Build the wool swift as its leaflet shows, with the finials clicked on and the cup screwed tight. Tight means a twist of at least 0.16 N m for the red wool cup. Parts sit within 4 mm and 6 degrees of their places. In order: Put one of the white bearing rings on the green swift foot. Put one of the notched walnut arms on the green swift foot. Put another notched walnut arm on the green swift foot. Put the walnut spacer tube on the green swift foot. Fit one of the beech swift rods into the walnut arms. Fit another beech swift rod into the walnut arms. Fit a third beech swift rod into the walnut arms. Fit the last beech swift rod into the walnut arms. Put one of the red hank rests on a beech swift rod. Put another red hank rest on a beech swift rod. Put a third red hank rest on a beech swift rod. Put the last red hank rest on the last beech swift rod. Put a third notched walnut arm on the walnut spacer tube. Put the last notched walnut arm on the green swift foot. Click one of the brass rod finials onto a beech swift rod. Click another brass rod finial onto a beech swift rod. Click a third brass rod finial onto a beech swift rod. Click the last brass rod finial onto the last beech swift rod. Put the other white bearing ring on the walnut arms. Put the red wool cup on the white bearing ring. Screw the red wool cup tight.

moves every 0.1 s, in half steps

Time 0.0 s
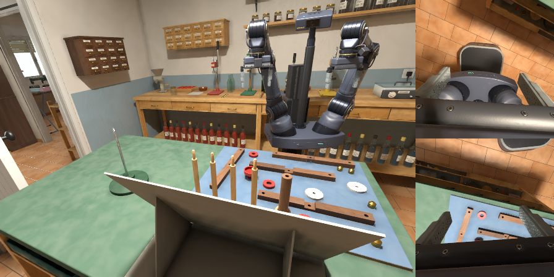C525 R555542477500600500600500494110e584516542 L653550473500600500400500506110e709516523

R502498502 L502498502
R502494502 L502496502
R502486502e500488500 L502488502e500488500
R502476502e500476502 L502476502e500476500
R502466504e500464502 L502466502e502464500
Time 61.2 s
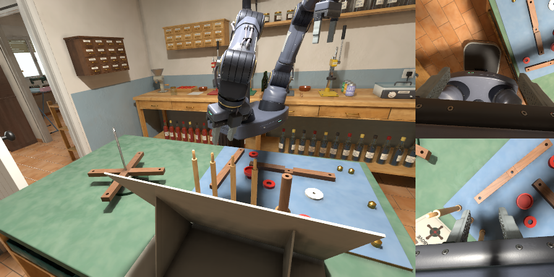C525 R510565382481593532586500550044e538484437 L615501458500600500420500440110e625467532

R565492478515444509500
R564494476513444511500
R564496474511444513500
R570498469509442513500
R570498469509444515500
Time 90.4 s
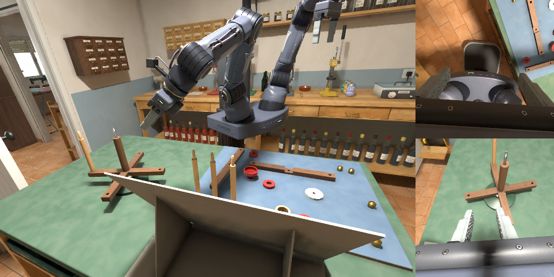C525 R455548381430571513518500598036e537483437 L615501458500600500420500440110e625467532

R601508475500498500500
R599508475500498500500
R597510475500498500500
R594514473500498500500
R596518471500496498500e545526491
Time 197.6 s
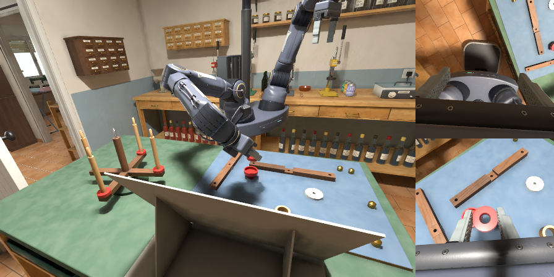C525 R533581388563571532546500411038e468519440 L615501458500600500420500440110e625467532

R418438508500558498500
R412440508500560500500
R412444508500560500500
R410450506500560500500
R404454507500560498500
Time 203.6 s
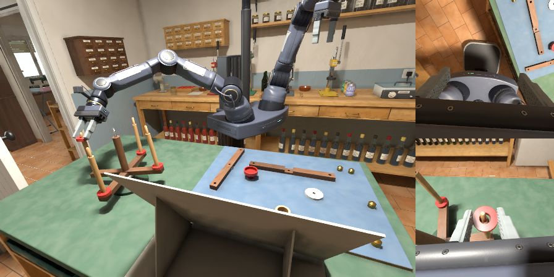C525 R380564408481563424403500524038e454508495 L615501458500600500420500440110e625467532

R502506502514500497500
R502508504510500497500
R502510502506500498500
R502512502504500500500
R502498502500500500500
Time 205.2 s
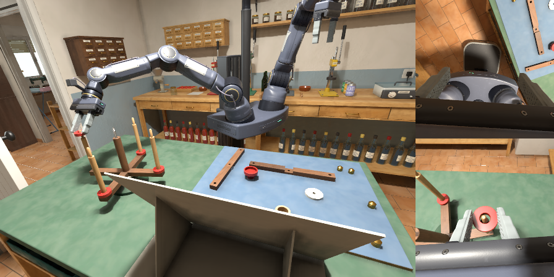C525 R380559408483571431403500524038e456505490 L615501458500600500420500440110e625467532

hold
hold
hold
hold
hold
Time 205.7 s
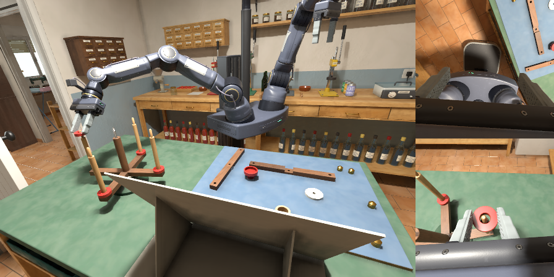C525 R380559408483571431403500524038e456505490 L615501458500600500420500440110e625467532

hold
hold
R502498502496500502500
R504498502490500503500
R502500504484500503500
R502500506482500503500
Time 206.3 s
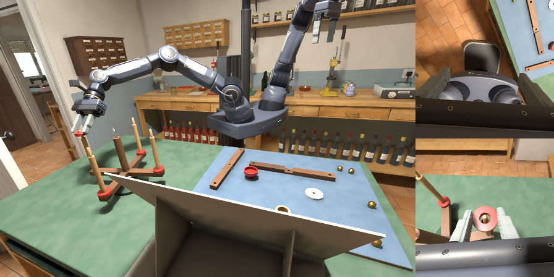C525 R381559408482566427403500524038e455505493 L615501458500600500420500440110e625467532

R502498506482500505500
R502498504482500505500
R502500504482500503500
R504500504486498503500
R504504504490500503500
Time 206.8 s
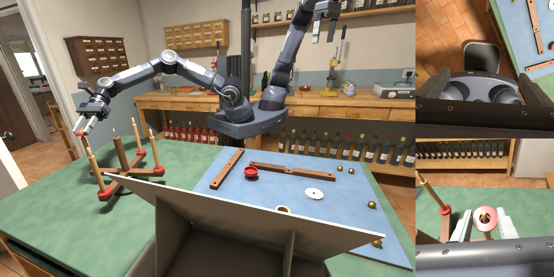C525 R381560409480553418403500524038e454509502 L615501458500600500420500440110e625467532

R502508504
R502508502498500500500
R502508498
R502508496
R500508496502500500500
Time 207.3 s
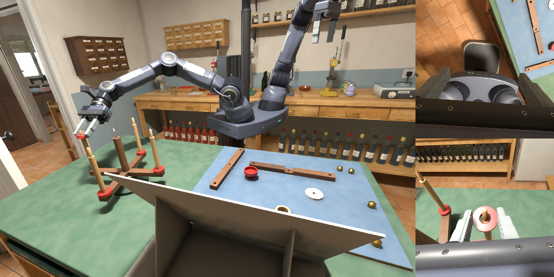C525 R381562408479551416403500524038e453512504 L615501458500600500420500440110e625467532

R500508498506500500500
R502506500512500497500
R502504500516500495500
R502504500518500497500
R502504500518500497500
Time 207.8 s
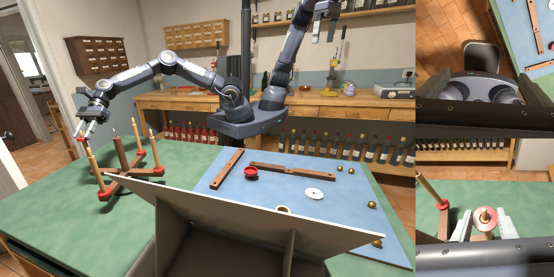C525 R381565408481561423403500524038e453509497 L615501458500600500420500440110e625467532

R500502502518500497500
R502504502516500497500
R502506502512500497500
R500508504
R500510504502500500500
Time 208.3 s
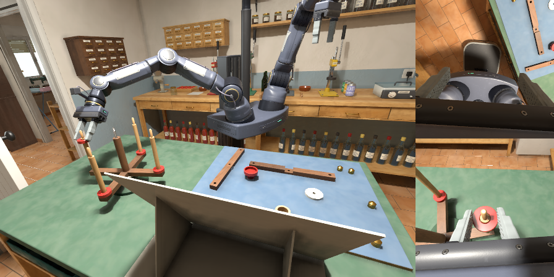C525 R381567408483570431403500524038e454507491 L615501458500600500420500440110e625467532

R502508502
hold
hold
hold
R500514502
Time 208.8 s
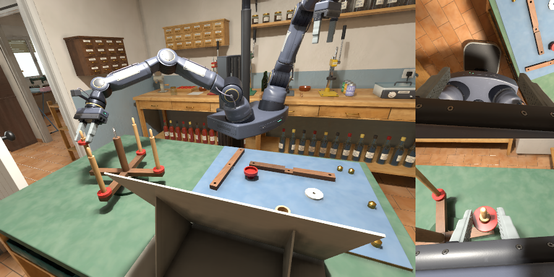C525 R381568408483570431403499524038e454508491 L615501458500600500420500440110e625467532

R500532500
R502548500
R506558500
R504570502
R502576504
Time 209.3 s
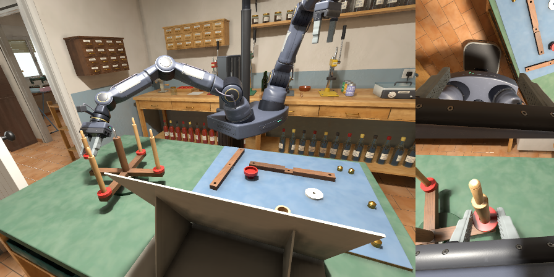C525 R381584408483570431403500523038e451515492 L615501458500600500420500440110e625467532

R502568504
R502558502
R500542502
R500530500500500500516
R502516500
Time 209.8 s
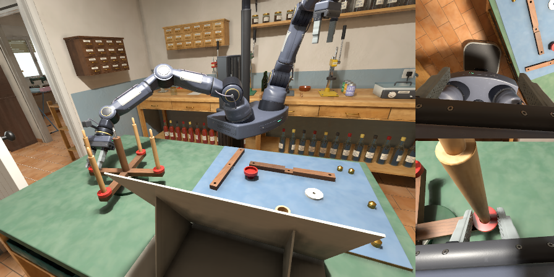C525 R381598407483570431403500523038e448524492 L615501458500600500420500440110e625466532

hold
R502498502
hold
hold
hold
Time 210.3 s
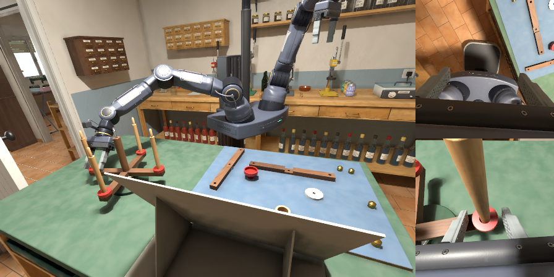C525 R381598407483570431403500523054e447524492 L615501458500600500420500440110e625467532

hold
hold
hold
hold
hold
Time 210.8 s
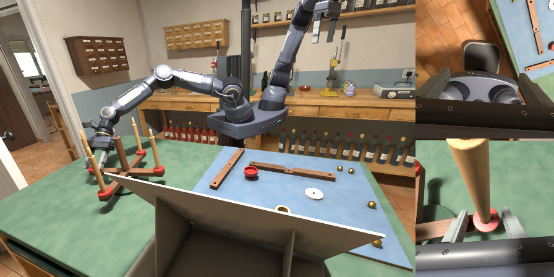C525 R381598407483570431403500523054e447524492 L615501458500600500420500440110e625467532

hold
hold
R505482508
R505462518
R508438528
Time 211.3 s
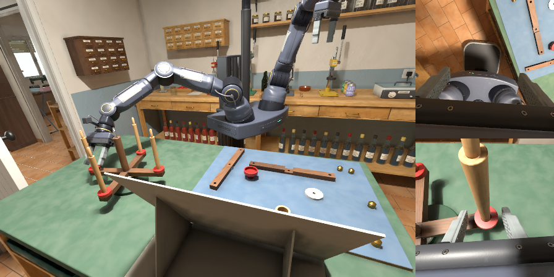C525 R381592410483570431403500523054e448521493 L615501458500600500420500440110e625467532

R512424531
R518414527
R528406522500500500489
R543408513500496500500
R559408506502492498500
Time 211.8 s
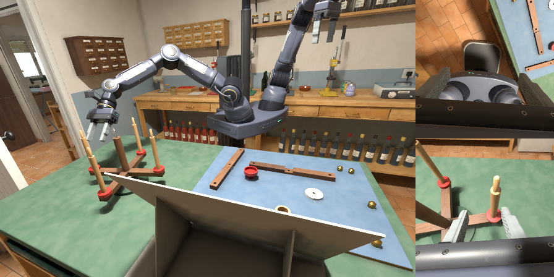C525 R389569415484570431402499522045e457503500 L615501458500600500420501440110e625467532

R572414499502488498500
R580422495502484500500
R588434492502480500500e550442501
R596444489502476500500
R601452489502474500500
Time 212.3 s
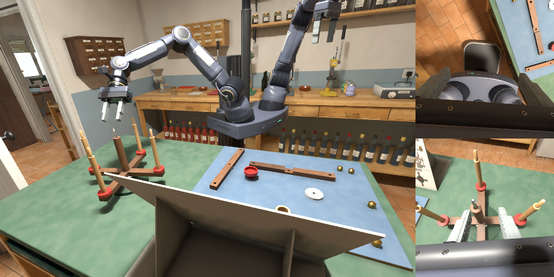C525 R413550413496572431400499505043e471485501 L615501458500600500420501440110e625466532

R606456491502474498500
R606464493502474498500
R608474493504474500500
R612480492504474500500
R614486492502474500500
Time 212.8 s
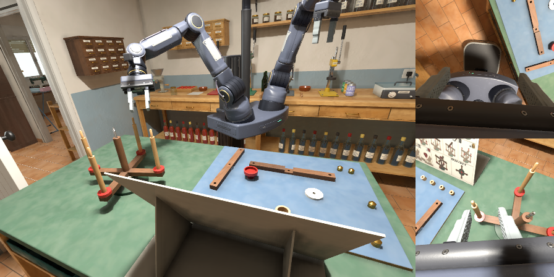C525 R442543410512575434402500481043e486474501 L615501458500600500420501440110e625466532

R612496492502474500500
R608504495502474500500
R610510494502474500500e515496521
R610514496502474500500
R612520498502474500500
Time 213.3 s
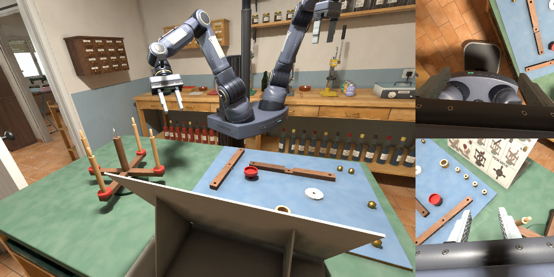C525 R472546408527576441409500458043e494471504 L615501458500600500420501440110e625467532

R608526501502476502500
R604530501502476502500
R600534501502474500500
R602540501502474500500
R602544503502476502500
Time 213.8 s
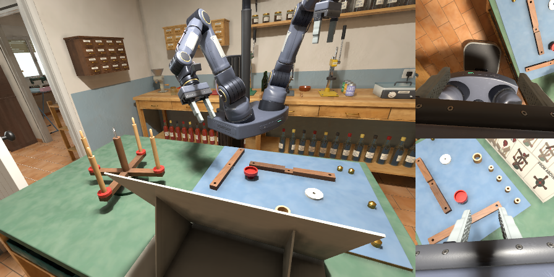C525 R498555407537578449420500440043e494471503 L615501458500600500420500440110e625467532

R603546505502476502500e492500466
R602548503502474502500
R598550503502474502500
R594552502502476502500
R596558503502476502500
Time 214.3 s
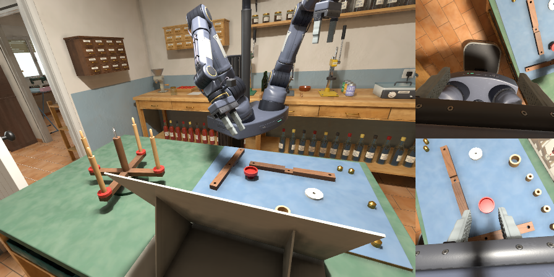C525 R525569407546580461436500423043e495469488 L615501458500600500420500440110e625466532

R594560504502476502500
R588556504500476502500
R584556504498476502500
R582560504500480502500
R578564503500484502500
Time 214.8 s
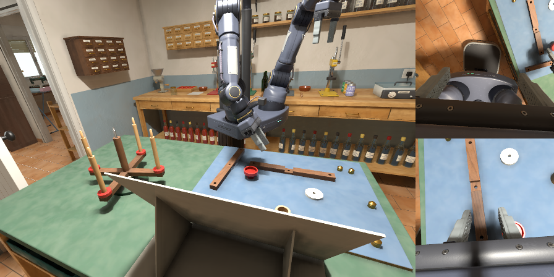C525 R552588408551582474456500410043e523469460 L616501458500600500420500440110e625466532

R566564501500490500500
R554562498500494498500
R540550497
R524536498
R510518499498500500500
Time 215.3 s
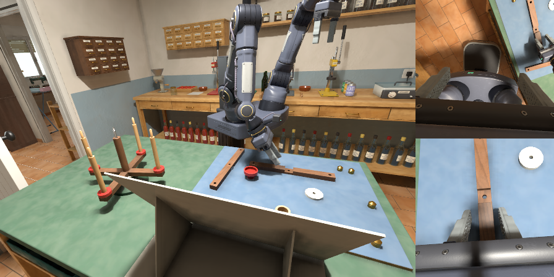C525 R563602407552582477460500408043e537478443 L615501458500600500420500440110e625466532

hold
hold
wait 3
R498498502
hold
hold
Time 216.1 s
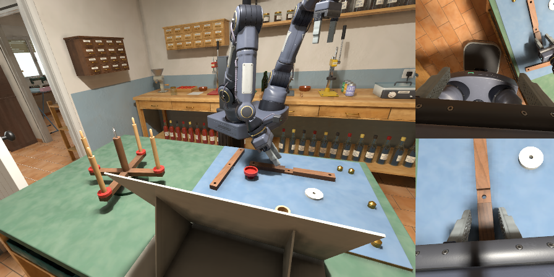C525 R563602407552582476460499408043e538479442 L615501458500600500420500440110e625466532

hold
R504516502
R508534499502500500500e532532468
R510538497
R508530499
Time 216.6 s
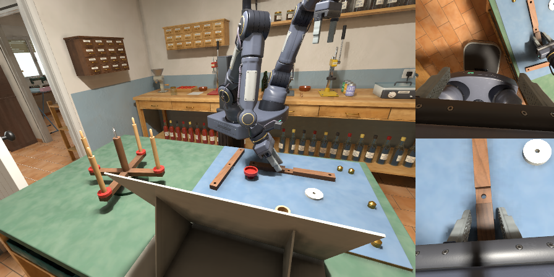C525 R565609406552582477460500408043e543484437 L616501458500600500420500440110e625467532

R504516502
R500504502
hold
R500498502500500500460
R500498502500500500460
R500498502498500500460
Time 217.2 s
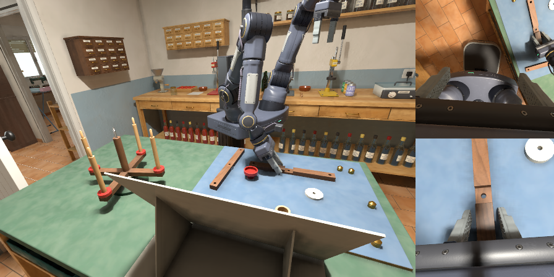C525 R565611406552582477460500408035e544486435 L615501458500600500420500440110e625467532

hold
R500498504500500500472
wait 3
R500498502
hold
hold
R500482502
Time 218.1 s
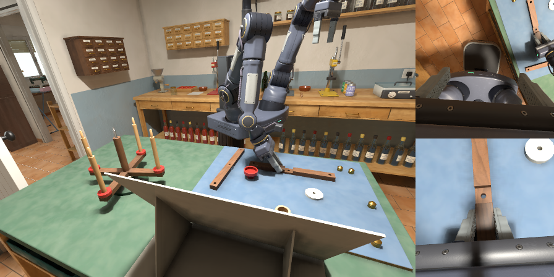C525 R565610406552582477460500408027e544486435 L615501458500600500420500440110e625467532

R496464502
R482442503
R466428504
R448426506
R432428507500502500500
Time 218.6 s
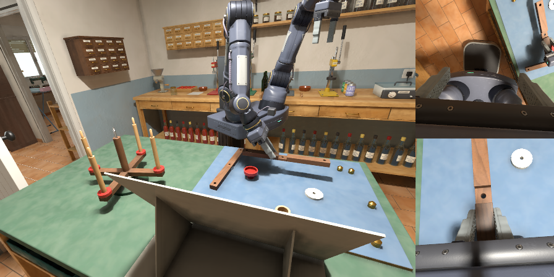C525 R556593407552582477460500409027e532474449 L615501458500600500420500440110e625467532

R422430507500508500500
R418436508500514500500
R414440506500520500500
R416444504502526500500
R414450504502530498500
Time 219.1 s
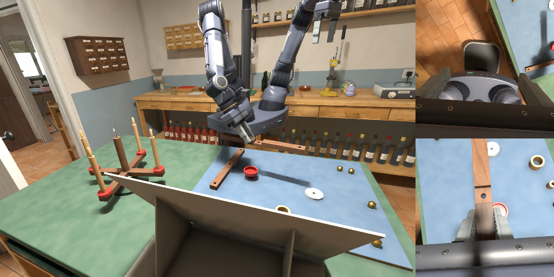C525 R533577408547582468444500417027e508467473 L615501458500600500420500440110e625467532

R406454504500532500500
R402454505498534500500
R400454503498534500500
R402454503500534500500
R404458505500532502500
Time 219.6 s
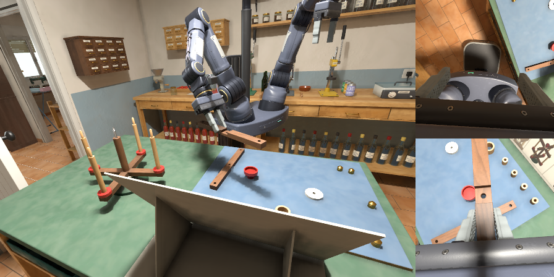C525 R506565409535582455421500439027e493470497 L615501458500600500420500440110e625467532

R404462505500532502500
R400462505500534500500
R400462505500532500500
R396462505500532500500
R398466503500532500500
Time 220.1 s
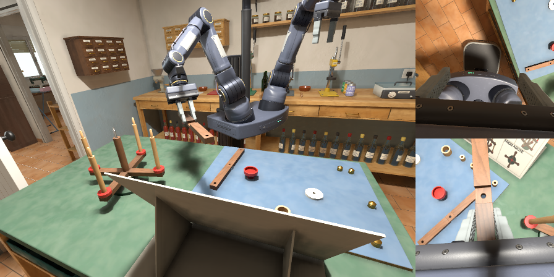C525 R478555410520582446406500466027e497469503 L615501458500600500420500440110e625467532

R396468503500534500500
R398470503498534502500
R396474505498532502500e500496476
R398478505500532500500e498498464
R396480503500532500500e497500452
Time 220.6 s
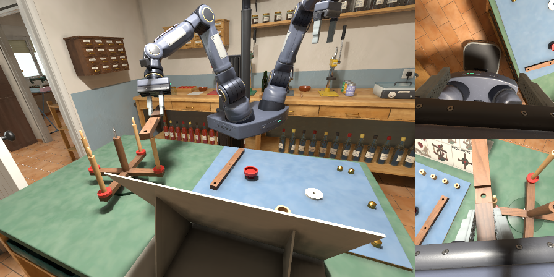C525 R449548411502582443400501497027e498468496 L615501458500600500420500440110e625466532

R398486503500528502500e485506457
R402492505498522502500e466514474
R406496506498516502500e447524494
R418502506500508500500e436532506
R438512504500504500500
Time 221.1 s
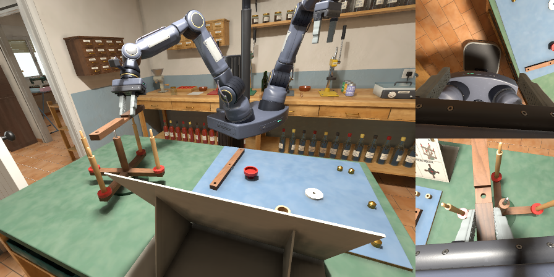C525 R424548411494582443401501512027e487473491 L615501458500600500420500440110e625466532

R462520505
R482514503
hold
R502498502
hold
hold
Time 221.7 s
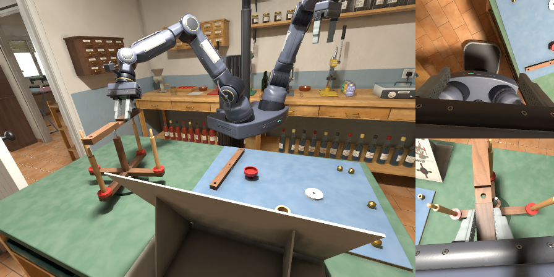C525 R421551412493582443401500512027e482476492 L615501458500600500420500440110e625466532

hold
R502498502
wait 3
R498500504
R494500506
R490500507498500500500
R490500505
